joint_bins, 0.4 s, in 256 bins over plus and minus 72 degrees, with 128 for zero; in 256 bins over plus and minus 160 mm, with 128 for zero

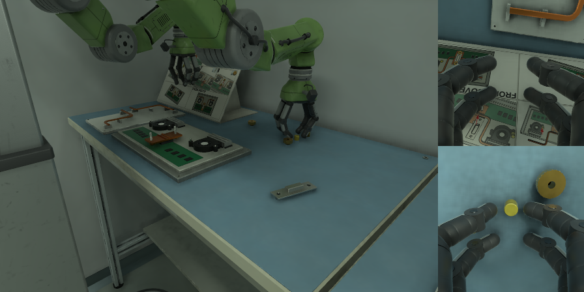R joints -10 7 33 56 140 118 0, 538 -119 7, 0 0 -100, -87 50 0, 25, tips 18 -21 147, 18 21 147, -18 21 146, -18 -21 146. L joints 17 -5 39 84 109 161 9, 460 316 108, 0 0 -100, -12 99 0, 29, tips 18 23 146, 18 -22 147, -18 -23 146, -18 23 146. Torso joints 823. Base. Camera -115 -557 283, 59 70 -39, 76 -65 -1

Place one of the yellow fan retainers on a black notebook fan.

128 128 128 128 128 127 128 49 128 130 128 128 126 128 128 126 128 128 130 128 128 128 128 128 128 128 128 59 128 128 128 128 128 128 128 128 128 128 128 128 128 128 128 128
